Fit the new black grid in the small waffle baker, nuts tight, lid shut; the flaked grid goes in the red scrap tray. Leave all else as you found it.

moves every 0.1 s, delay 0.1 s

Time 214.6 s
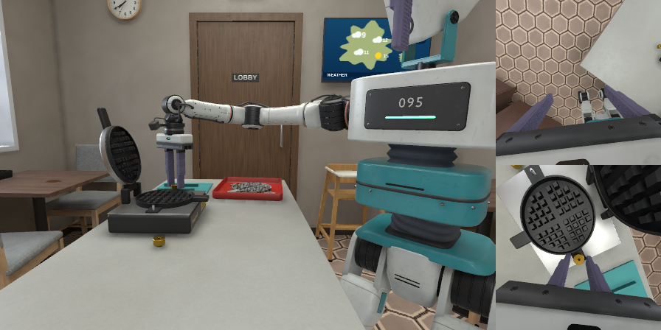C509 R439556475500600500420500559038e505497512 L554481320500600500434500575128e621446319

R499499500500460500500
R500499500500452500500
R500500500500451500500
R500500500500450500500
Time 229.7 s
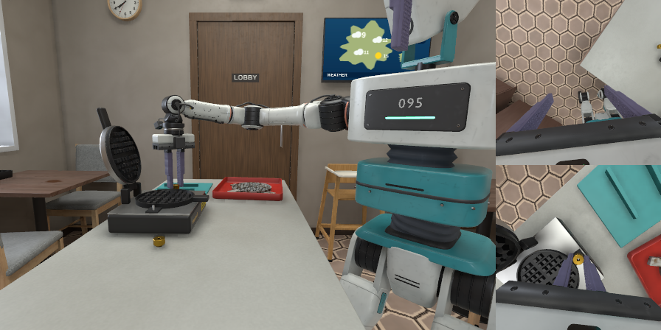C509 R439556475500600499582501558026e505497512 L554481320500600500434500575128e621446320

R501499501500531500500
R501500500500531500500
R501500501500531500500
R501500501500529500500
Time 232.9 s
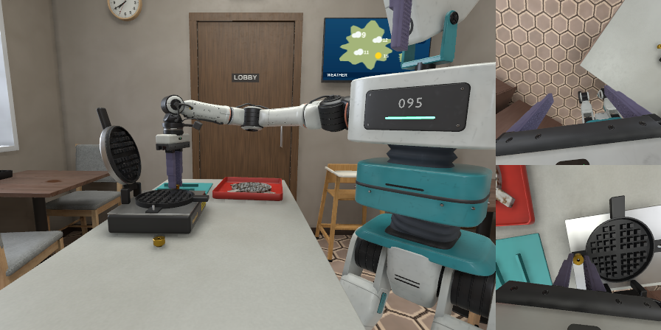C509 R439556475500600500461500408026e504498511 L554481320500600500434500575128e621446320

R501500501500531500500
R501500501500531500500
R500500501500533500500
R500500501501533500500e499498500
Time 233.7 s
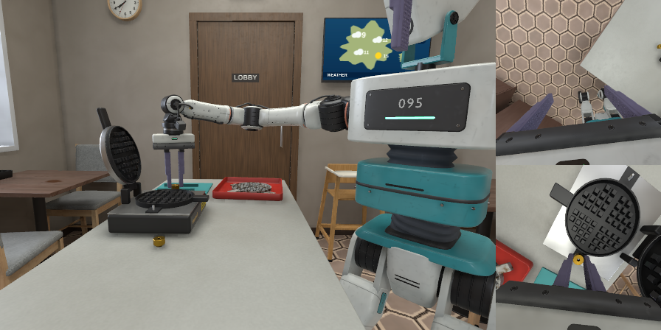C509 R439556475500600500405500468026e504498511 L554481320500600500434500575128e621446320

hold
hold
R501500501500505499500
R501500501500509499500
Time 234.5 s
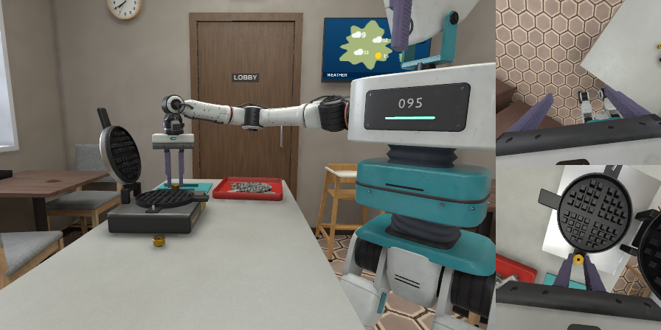C509 R439556475500600500401500483026e504498511 L554481320500600500434500575128e621446320

hold
R501500500501504500500
R500500500501508500500
R501500500500509500500
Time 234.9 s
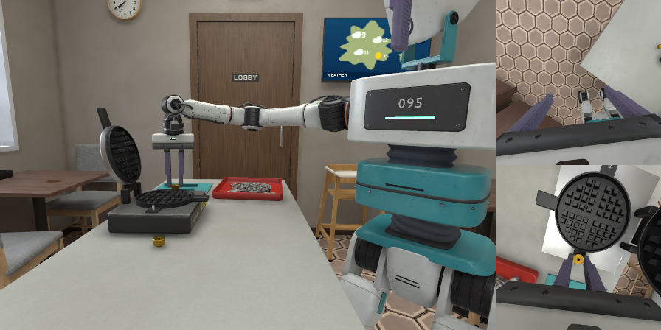C509 R439556475500600501401500489026e504498511 L554481320500600500434500575128e621446320

R501500500500509500500
hold
R501500499500502499500
hold
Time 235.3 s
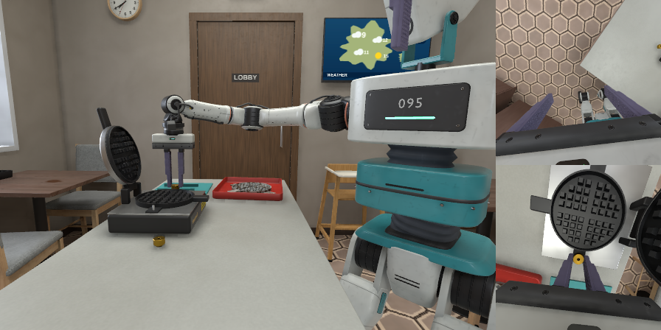C509 R439556475500600501400500498025e504498511 L554481320500600500434500575128e621446320

hold
R501500499500504500500
R501500499500508500500
R501500499500510499500
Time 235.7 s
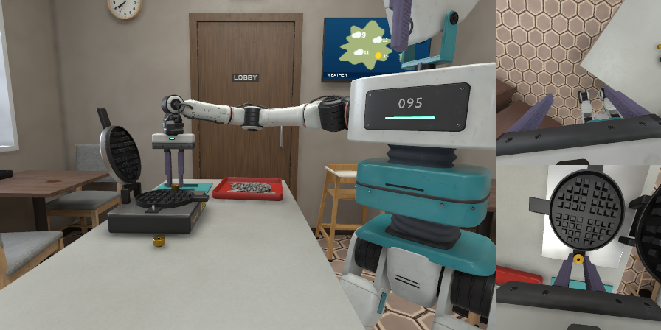C509 R439556475500600501400500503025e504498511 L554481320500600500434500575128e621446320

R501500499500510499500
hold
hold
R501501500500506500500
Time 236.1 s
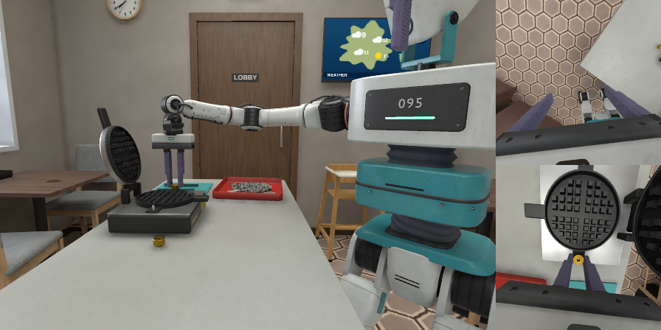C509 R439556475501600501400500510025e504498511 L554481320500600500434500575128e621446320

R501501500500510500500
R501500500500511500500
R501500500500510499500
R501500500500507499500
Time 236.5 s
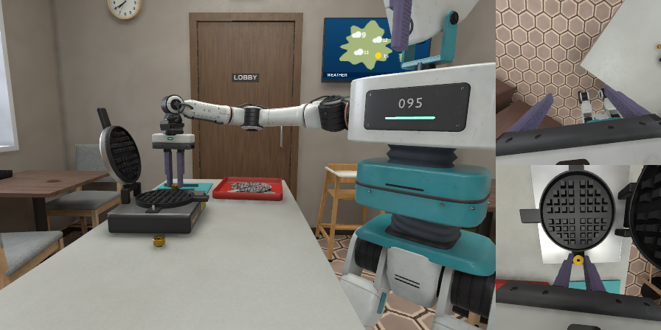C509 R439556475500600500403500522026e504498511 L553481320500600500434500575128e621446320

hold
hold
R501500500500502500516
hold
hold
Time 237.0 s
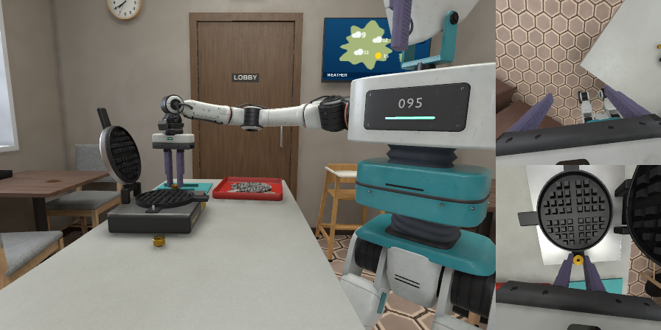C509 R439556475500600500403500525026e504498511 L553481320500600500434500575128e621446320

hold
hold
hold
hold
hold
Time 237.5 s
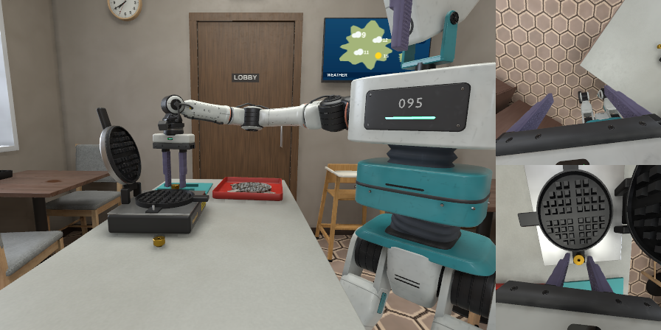C509 R439556475500600501403500526042e504498511 L554481320500600500434500575128e621446320

R500494500500486500500
R500488500500471500500
R500486500500467500500
R501486499500467500500
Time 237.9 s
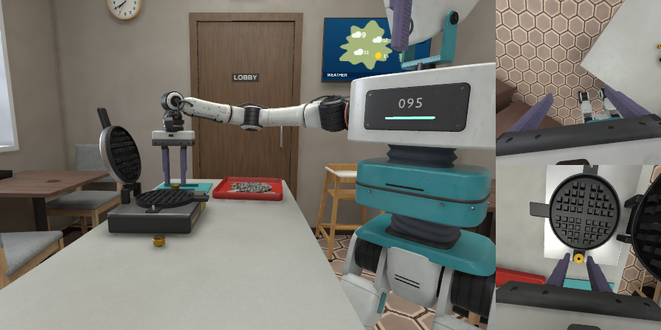C509 R439552475500600501400500492042e504498511 L554481320500600500434500575128e621446320

R503485496500467500500
R505485492500467500500
R506487489500467500500
R507491487500467500500
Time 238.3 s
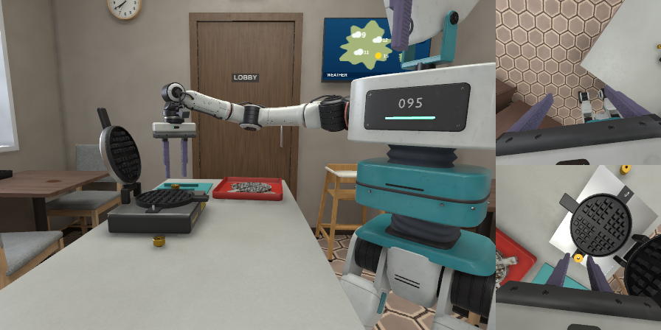C509 R441545471500600501417500445042e503497510 L554481320500600500434500575128e621446320

R507495485500467500500e496498496
R507496482500467499500e496497495
R508497479500467499500
R509497476500467500500
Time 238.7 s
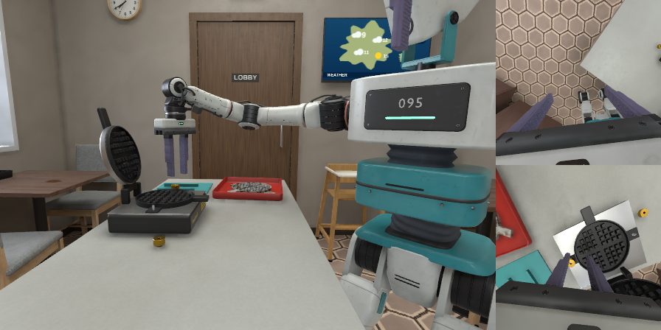C509 R444543464500600501454501411042e502496507 L554481320500600500434500575128e621446320

R509498474500467500500
R509498473500467500500
R508498474500467500500
R507498474500468500500
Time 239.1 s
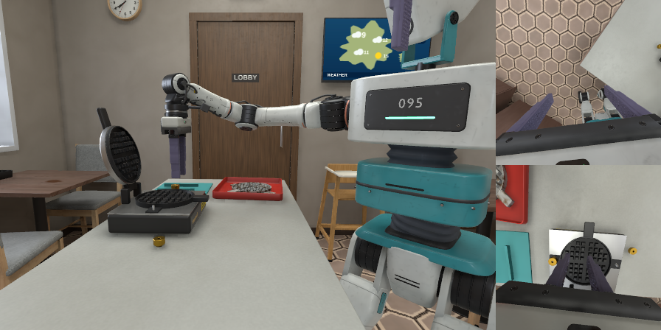C509 R448542452499600501503501400042e499497502 L554481320500600500434500575128e621446320

R504499473499468500500
R502500473499467500500
R500501473500467500500
R500502472500467500500
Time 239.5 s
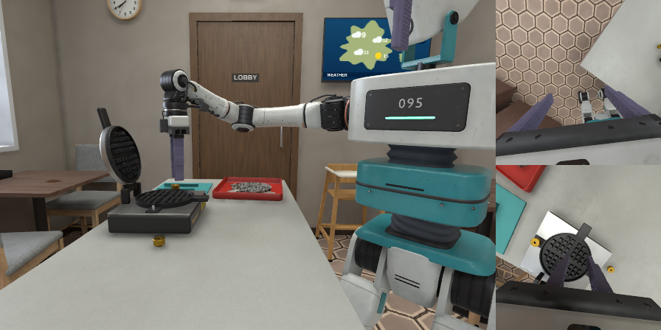C509 R449542440499600500551501414042e495498495 L554481320500600500434500575128e621446320

R500503472500467500500
R500503472500467500500
R500502473500467500500
R501501474500467500500
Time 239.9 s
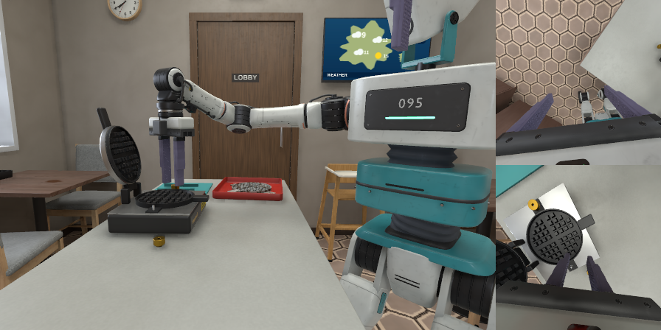C509 R449543428499600500586501450042e492499485 L554481320500600500434500575128e621446320

R500502474500467500500
R499503474499467500500
R500504475499467500500
R500506476500467500500
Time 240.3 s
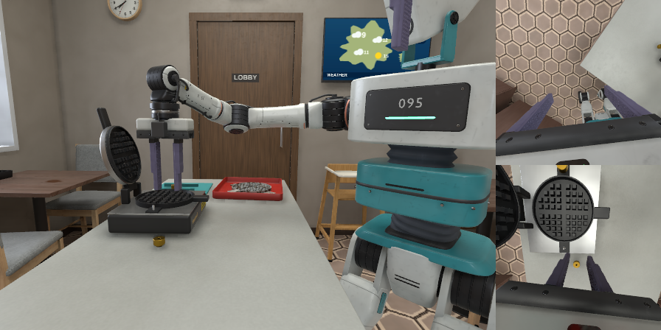C509 R449545417500600500600500498042e490499476 L554481320500600500434500575128e621446320

R499509476500467500500
R498512477500467501500
R498515481500468501500
R498517485499467500500
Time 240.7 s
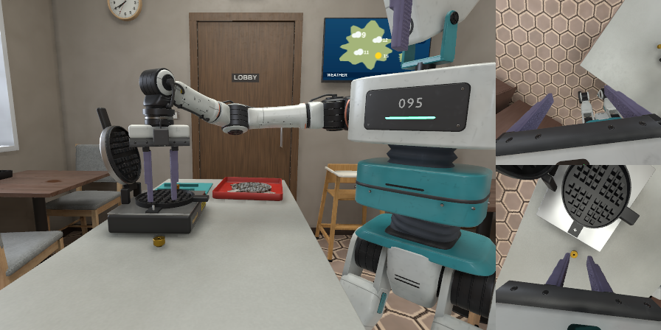C509 R448550407500600500589500546042e489500467 L554481320500600500434500575128e621446320

R498518489499467500500
R499518492500467500500
R499519494500467500500
R499520496500467500500
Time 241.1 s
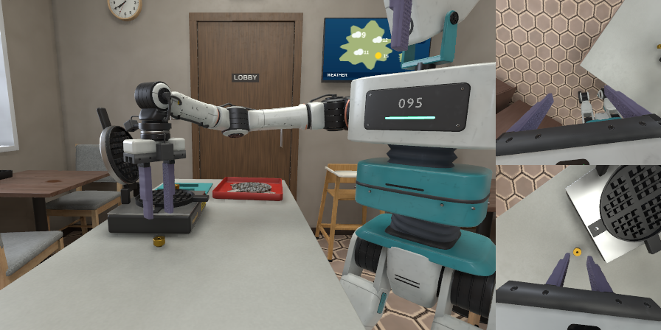C509 R447558403500600500555500583042e489502464 L554481320500600500434500575128e621446320

R500519499500467500500
R500516500499467500500
R500515501499467500500
R501513502500469501500
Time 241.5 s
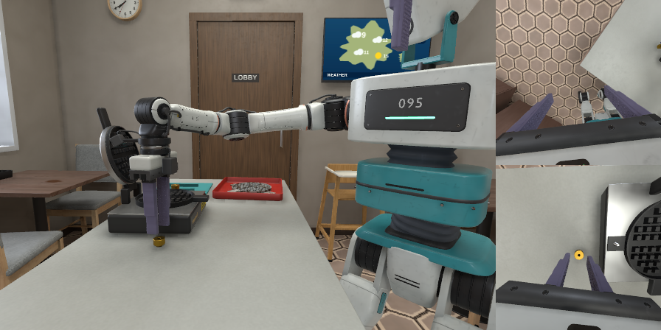C509 R447565403501600499508501600042e490505465 L554481320500600500434500575128e621446320

R500507501500481501500
hold
R500500500
hold
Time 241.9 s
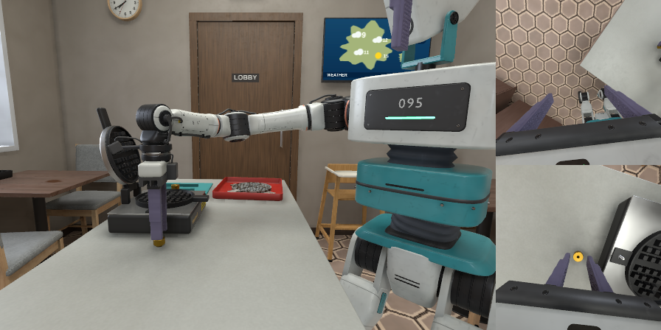C509 R447567403500600499491501600042e490505466 L554481320500600500434500575128e621446320

R500500500500500500496
R500502500
R500505500
R500506500
R500506499
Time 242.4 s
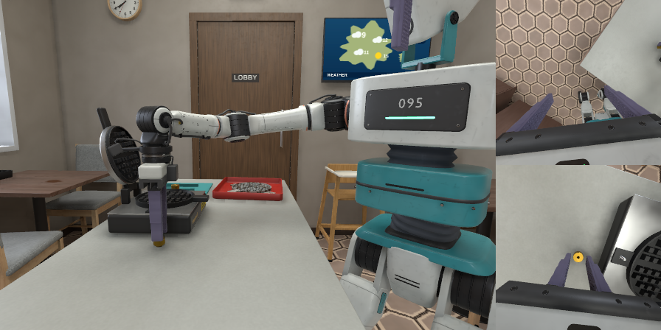C509 R447569403500600499491501600038e490506466 L554481320500600500434500575128e621446320

R499507499
R499507500
hold
R500501500
